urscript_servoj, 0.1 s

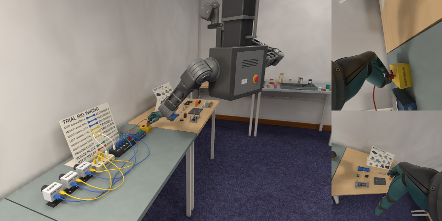R joints 111 89 -73 130 -90 91 -140, 399 -352 552, 0 0 -100, 100 0 0, 96, tips 15 -12 123, 21 106 124, 4 106 125, -13 107 122. L joints 41 12 -66 58 -24 -71 33, 659 201 74, 20 80 -57, -97 23 -3, 0, tips 17 -37 123, 16 -58 125, 7 -44 64, -10 -43 56. Torso joints 496. Base. Camera -694 1004 681, 77 -56 -30, -60 -80 -4
servoj([1.9425, 1.5570, -1.2809, 2.2640, -1.5630, 1.5852, -2.4351]) # right
rq_move(0) # right
set_thumb([0.015, -0.012, 0.123]) # right
set_index([0.021, 0.106, 0.124]) # right
set_middle([0.004, 0.106, 0.125]) # right
set_ring([-0.013, 0.107, 0.122]) # right
servoj([0.7130, 0.2039, -1.1436, 1.0163, -0.4228, -1.2401, 0.5816]) # left
rq_move(255) # left
set_thumb([0.017, -0.037, 0.123]) # left
set_index([0.016, -0.058, 0.125]) # left
set_middle([0.007, -0.044, 0.064]) # left
set_ring([-0.010, -0.043, 0.056]) # left
set_torso([0.496])
set_base([0.000, 0.000, 0.0000])

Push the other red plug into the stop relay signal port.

servoj([1.9430, 1.5576, -1.2804, 2.2649, -1.5620, 1.5863, -2.4350]) # right
servoj([0.6935, 0.2182, -1.1510, 1.0273, -0.4539, -1.2285, 0.6331]) # left
rq_move(254) # left
set_thumb([0.022, -0.075, 0.102]) # left
set_index([0.025, -0.019, 0.101]) # left
set_middle([0.007, -0.045, 0.063]) # left
set_ring([-0.010, -0.042, 0.056]) # left
set_base([0.000, 0.000, -0.0003])
